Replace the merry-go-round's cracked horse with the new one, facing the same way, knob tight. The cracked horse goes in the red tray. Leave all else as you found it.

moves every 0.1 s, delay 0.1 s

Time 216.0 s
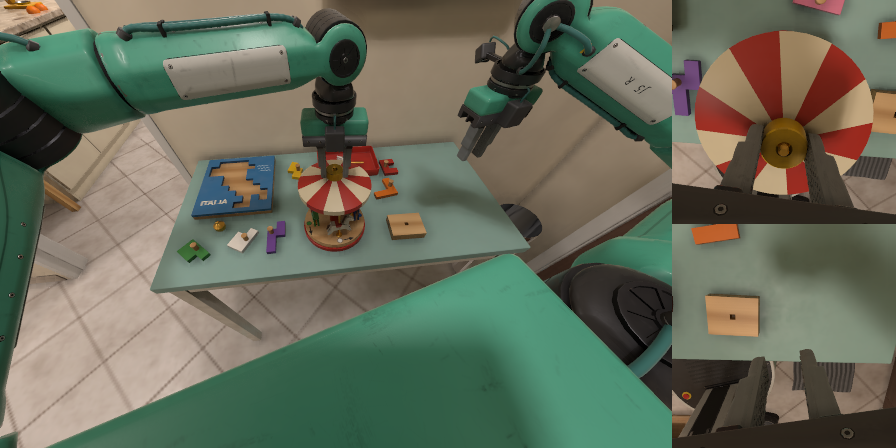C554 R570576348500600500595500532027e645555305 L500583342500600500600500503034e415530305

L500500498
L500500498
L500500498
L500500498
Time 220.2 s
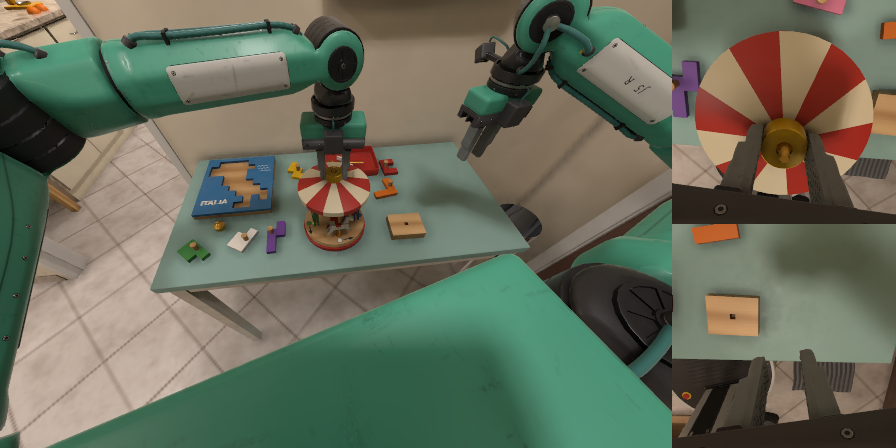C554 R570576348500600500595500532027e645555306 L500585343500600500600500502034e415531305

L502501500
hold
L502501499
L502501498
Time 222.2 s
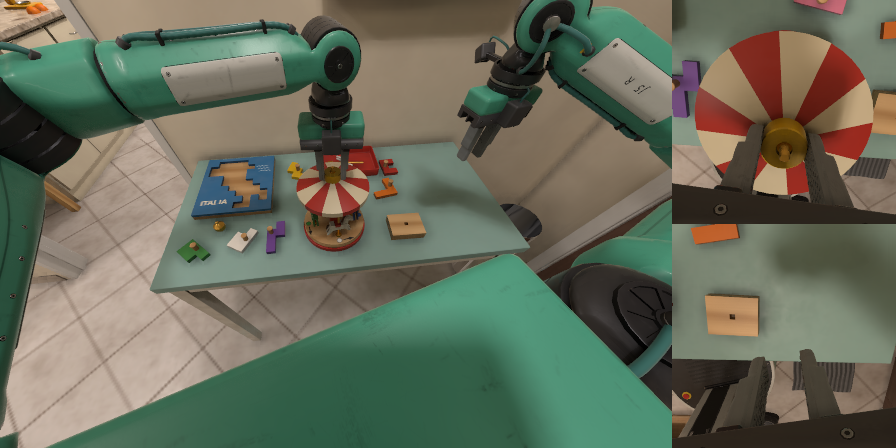C554 R570576348500600500595500532027e645555306 L499585342501600500600499502034e413532305

L499501502
hold
L498501502
L498501501
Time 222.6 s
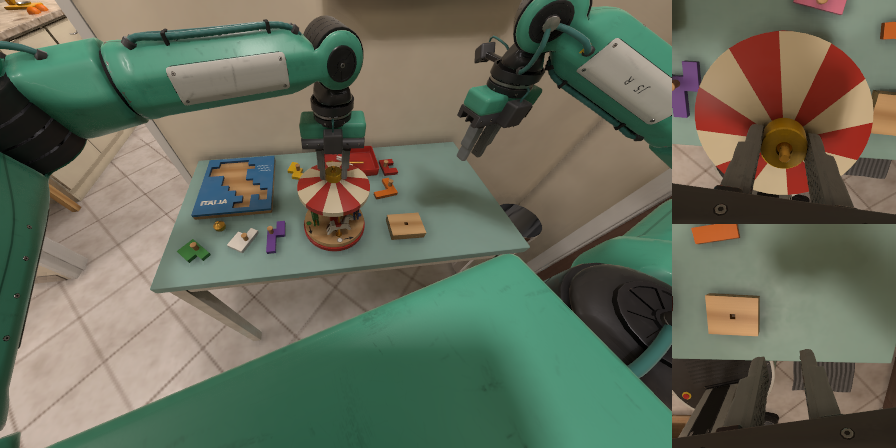C554 R570576348500600500595500532027e645555306 L499585343500600500600500502034e414532305

L499501500
hold
L499501500
hold
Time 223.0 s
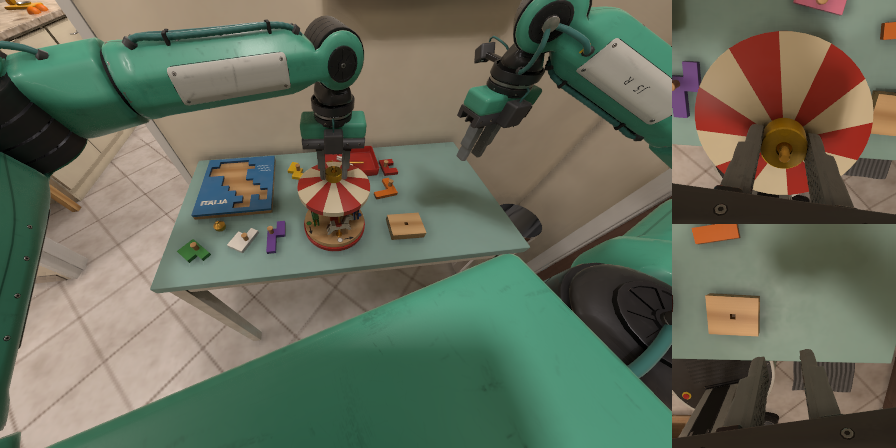C554 R570576348500600500595500532027e645555306 L500585343500600500600500502034e414532305

L499501500
L500501501
L501501502
L500501500
L499501499
hold
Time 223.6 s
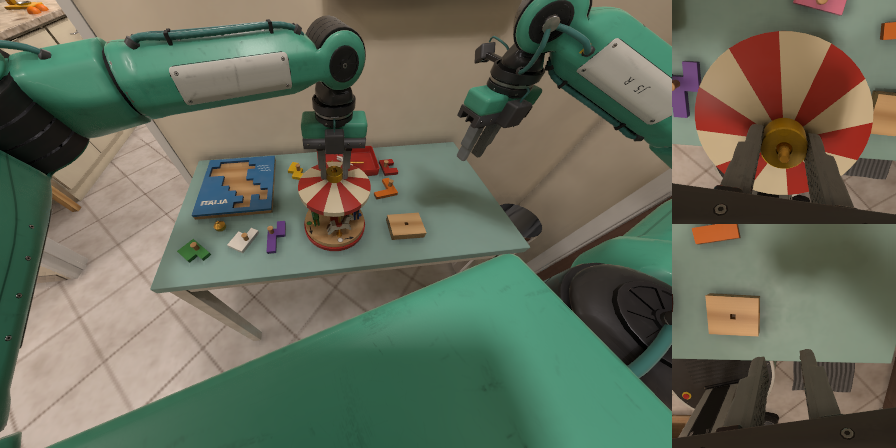C554 R570576348500600500595500532027e645555306 L500585343500600500600500502034e414532305

hold
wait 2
L501501501
L502501501
L503501500
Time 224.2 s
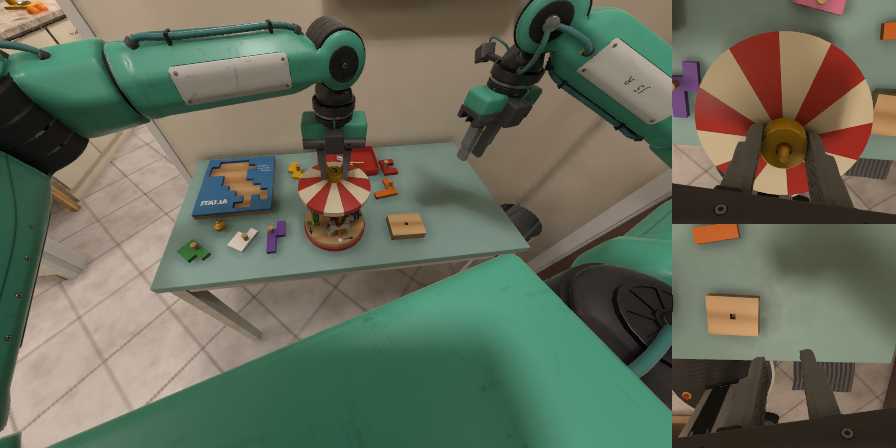C554 R570576348500600500595500532027e645555306 L500585343499600500600501503034e415532306

hold
L502501500
L502501499
L502501498
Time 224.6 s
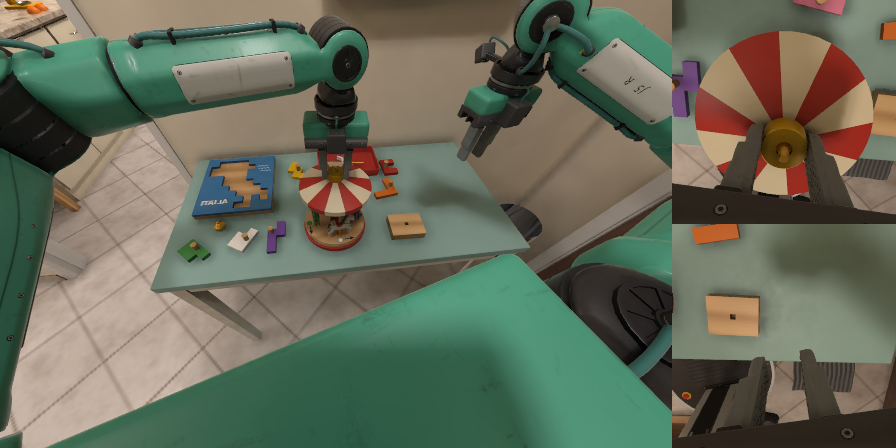C554 R570576348500600500595500532027e645555306 L501585343499600500600501503034e416531306

L502501497
L502500496
L502500495
L501501495
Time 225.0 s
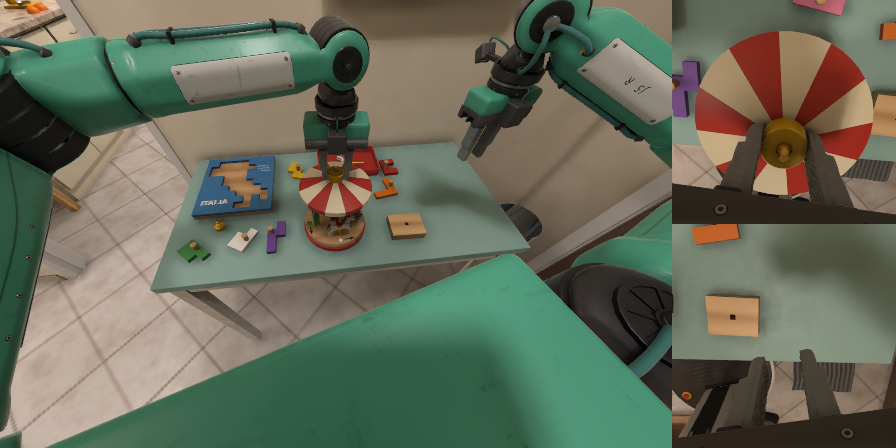C554 R570576348500600500595500532027e645555305 L501585342499600501600501503034e416531305

L501501495
L501501495
L500501496
hold
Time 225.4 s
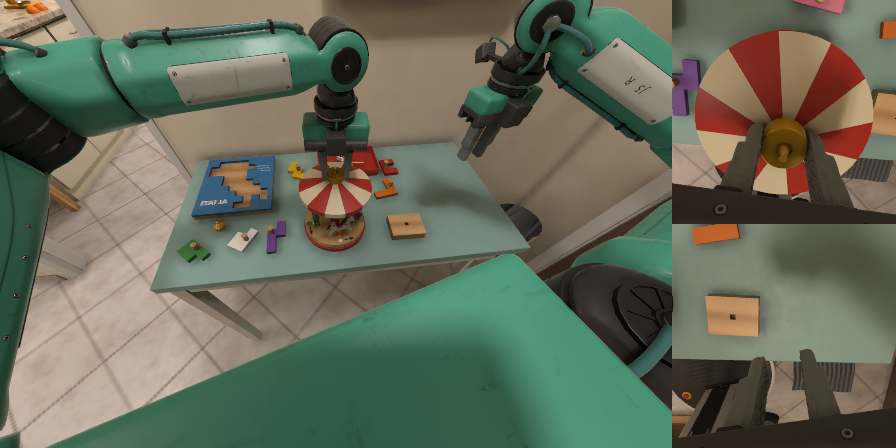C554 R570576348500600500595500532027e645555305 L500585341499600501600501503034e415531305

L499501498
L499500498
L498500498
L498501498
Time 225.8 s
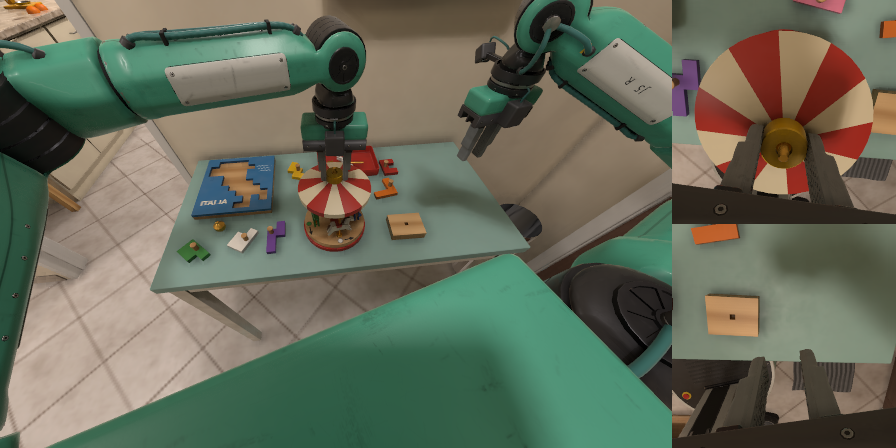C554 R570576348500600500595500532027e645555305 L500585341500600501600500503034e414531305

L497501498
L496501499
L496501499
L496501500
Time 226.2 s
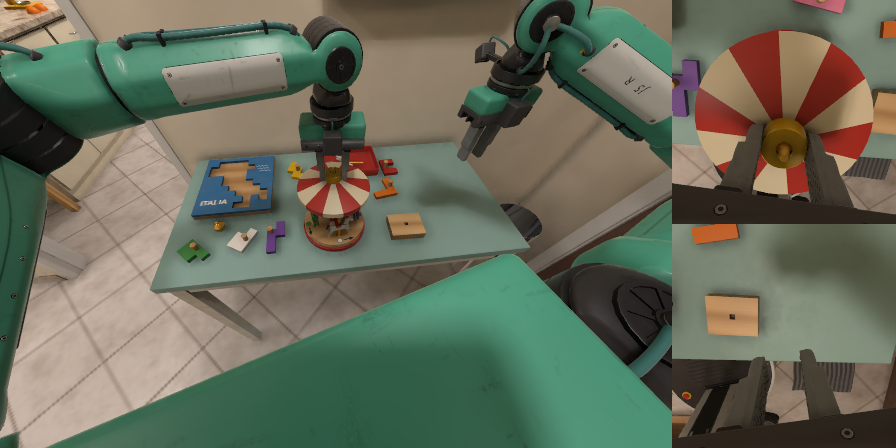C554 R570576348500600500595500532027e645555306 L499585342501600500600499503034e413532305

hold
L498501499
L499501499
hold
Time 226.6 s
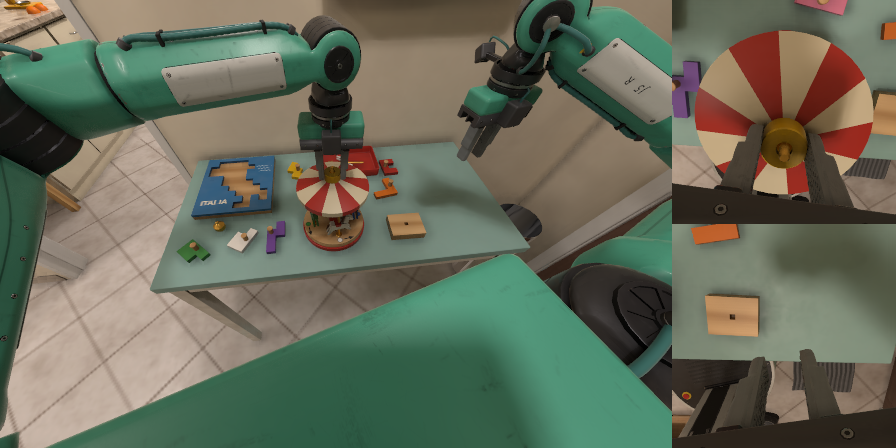C554 R570576348500600500595500532027e645555306 L499585342500600500600500503034e413532305

hold
L498501498
L499502499
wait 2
L498501499
